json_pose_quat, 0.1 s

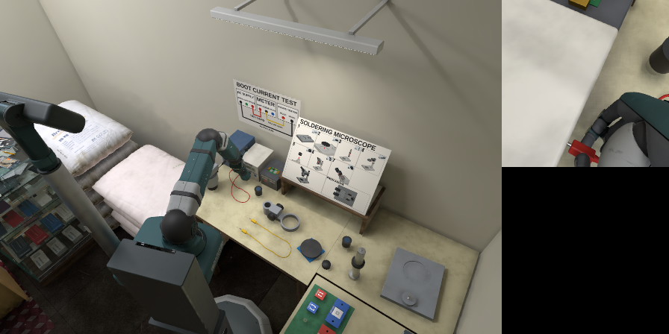R 694 44 853, 56 49 -67, -31 -63 -71, 2, tips 17 34 106, 19 56 109, 7 46 62. Base. Camera -416 -466 2156, 64 26 -72, 28 -95 -9
{"arm": {"position": [0.694, 0.044, 0.853], "rotation": [0.343, -0.876, 0.259, -0.217], "gripper": 0.002, "thumb": [0.017, 0.034, 0.106], "index": [0.019, 0.056, 0.109], "middle": [0.007, 0.046, 0.062]}, "base": [0.000, 0.000, 0.000]}

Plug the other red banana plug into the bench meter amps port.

{"arm": {"position": [0.701, 0.043, 0.855], "rotation": [0.345, -0.876, 0.258, -0.218], "gripper": 0.000, "thumb": [0.021, 0.054, 0.095], "index": [0.023, 0.035, 0.093]}}
